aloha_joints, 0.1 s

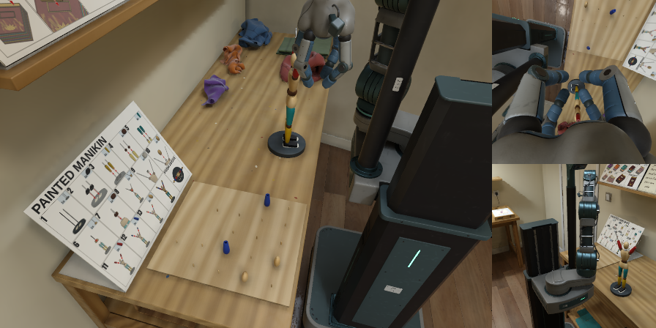R joints -72 -73 3 67 0 110 88, -139 335 434, 0 0 -100, 55 84 0, 33, tips 0 -26 157, 26 0 157, 0 26 158, -26 0 158. Torso joints 591. Base. Camera -779 314 758, 70 20 -68, 27 -96 0
[-1.253, -1.273, 0.052, 1.165, -0.003, 1.920, 1.536, 0.20, 0.000, -0.026, 0.157, 0.026, 0.000, 0.157, 0.000, 0.026, 0.158, -0.026, 0.000, 0.158, 0.591, 0.000, 0.000, 0.000]

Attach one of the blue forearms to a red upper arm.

[-1.233, -1.288, 0.055, 1.208, -0.003, 1.875, 1.531, 0.20, 0.000, -0.026, 0.157, 0.026, 0.000, 0.157, 0.000, 0.026, 0.157, -0.026, 0.000, 0.157, 0.591, 0.000, 0.000, 0.000]
